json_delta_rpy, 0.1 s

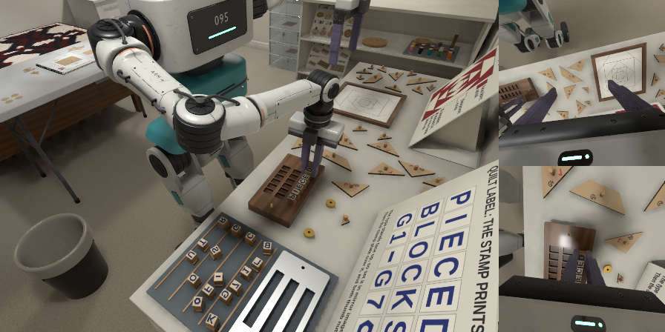R 436 7 831, 0 0 -100, 99 12 0, 18. L 339 340 1037, 0 0 -100, 0 100 0, 128. Base. Camera 691 -540 1387, -49 56 -67, 77 63 -4

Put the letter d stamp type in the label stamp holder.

{"right": {"position": {"x": 0.0, "y": 0.0, "z": -2.0}, "grip": 0.10}}
